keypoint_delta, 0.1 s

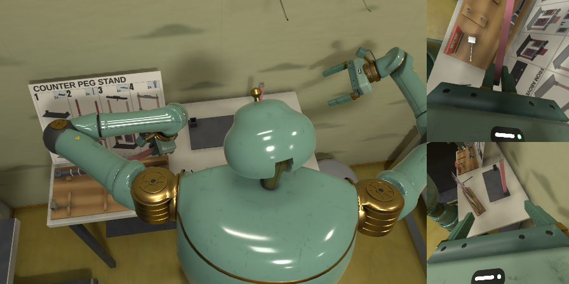R 374 1002 799, -82 57 0, 1 0 100, 110. L -195 1087 619, -37 93 6, -37 -21 91, 15. Base. Camera 1232, 0 86 51, 100 0 0

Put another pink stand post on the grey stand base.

R500500500 L518485514515505497507500527 B500500500
